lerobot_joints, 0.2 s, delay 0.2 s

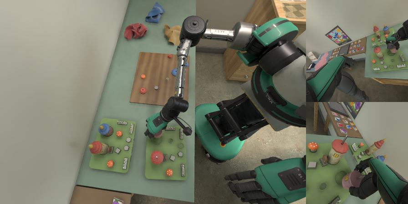R joints 106 38 -101 98 60 -62 64, 608 -92 109, -1 0 -100, 99 10 -1, 45, tips 15 15 124, 24 75 126, 6 75 126, -10 42 56, -22 42 51. L joints 99 47 -45 123 75 -115 62, 439 153 361, 0 0 -100, -100 0 0, 96, tips 15 12 123, 21 -106 124, 4 -106 125, -13 -107 122, -28 -104 102. Torso joints 187. Base. Camera 655 30 797, -12 -37 -92, -92 39 -3
{"right_j1.pos": 105.5, "right_j2.pos": 38.4, "right_j3.pos": -100.9, "right_j4.pos": 97.6, "right_j5.pos": 59.7, "right_j6.pos": -61.6, "right_j7.pos": 63.5, "right_grip.pos": 47, "right_thumb_x.pos": 15.1, "right_thumb_y.pos": 14.9, "right_thumb_z.pos": 124.3, "right_index_x.pos": 23.7, "right_index_y.pos": 74.9, "right_index_z.pos": 125.6, "right_middle_x.pos": 5.9, "right_middle_y.pos": 74.9, "right_middle_z.pos": 125.6, "right_ring_x.pos": -10.1, "right_ring_y.pos": 42.5, "right_ring_z.pos": 55.9, "right_little_x.pos": -21.8, "right_little_y.pos": 41.6, "right_little_z.pos": 50.6, "left_j1.pos": 99.4, "left_j2.pos": 47.3, "left_j3.pos": -45.4, "left_j4.pos": 123.2, "left_j5.pos": 74.9, "left_j6.pos": -114.7, "left_j7.pos": 62.4, "left_grip.pos": 100, "left_thumb_x.pos": 15.1, "left_thumb_y.pos": 12.0, "left_thumb_z.pos": 123.1, "left_index_x.pos": 21.1, "left_index_y.pos": -105.7, "left_index_z.pos": 124.2, "left_middle_x.pos": 4.0, "left_middle_y.pos": -106.2, "left_middle_z.pos": 125.3, "left_ring_x.pos": -12.5, "left_ring_y.pos": -106.9, "left_ring_z.pos": 121.5, "left_little_x.pos": -28.1, "left_little_y.pos": -104.4, "left_little_z.pos": 102.2, "t1.pos": 187.4, "forward.pos": 0.0, "left.pos": 0.0, "turn_left.pos": 0.0}

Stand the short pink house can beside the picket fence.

{"right_j1.pos": 104.5, "right_j2.pos": 32.9, "right_j3.pos": -101.6, "right_j4.pos": 92.7, "right_j5.pos": 59.0, "right_j6.pos": -61.3, "right_j7.pos": 65.8, "right_grip.pos": 31, "right_thumb_x.pos": 16.1, "right_thumb_y.pos": 33.0, "right_thumb_z.pos": 121.1, "right_index_x.pos": 22.7, "right_index_y.pos": 66.3, "right_index_z.pos": 124.3, "right_middle_x.pos": 6.0, "right_middle_y.pos": 65.2, "right_middle_z.pos": 123.2, "right_ring_x.pos": -10.6, "right_ring_y.pos": 42.0, "right_ring_z.pos": 56.5, "right_little_x.pos": -21.4, "right_little_y.pos": 41.6, "right_little_z.pos": 50.5, "left_j1.pos": 99.5, "left_j2.pos": 47.2, "left_j3.pos": -45.3, "left_j4.pos": 123.1, "left_j5.pos": 75.0, "left_j6.pos": -114.8, "left_j7.pos": 62.4, "left_grip.pos": 100, "left_thumb_x.pos": 15.1, "left_thumb_y.pos": 12.0, "left_thumb_z.pos": 123.1, "left_index_x.pos": 21.1, "left_index_y.pos": -105.7, "left_index_z.pos": 124.2, "left_middle_x.pos": 4.0, "left_middle_y.pos": -106.2, "left_middle_z.pos": 125.3, "left_ring_x.pos": -12.5, "left_ring_y.pos": -106.9, "left_ring_z.pos": 121.5, "left_little_x.pos": -28.1, "left_little_y.pos": -104.4, "left_little_z.pos": 102.2, "t1.pos": 186.7, "forward.pos": 0.1, "left.pos": 0.0, "turn_left.pos": 0.0}
